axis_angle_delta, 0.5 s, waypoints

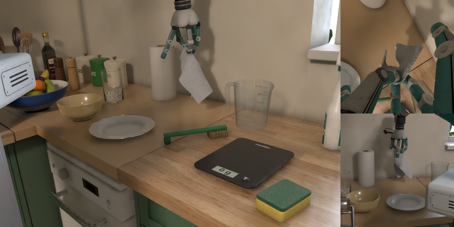R 671 -472 231, 9 -9 -99, -68 -73 0, 6, tips 0 1 142, 90 -29 145, 4 13 149, -14 13 140, -100 -33 140. Camera -507 -408 390, 95 1 -32, -1 -100 -5

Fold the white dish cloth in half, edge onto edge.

position: 0.4 -0.1 0.1; rotation: 0.09 -0.03 -1.00 3.1; gripper: 2.2; thumb: 0.0 2.5 -2.3; index: 0.0 0.0 0.0; middle: -1.8 -3.2 -2.7; ring: 1.0 -0.8 -0.7; little: 0.0 0.0 0.0
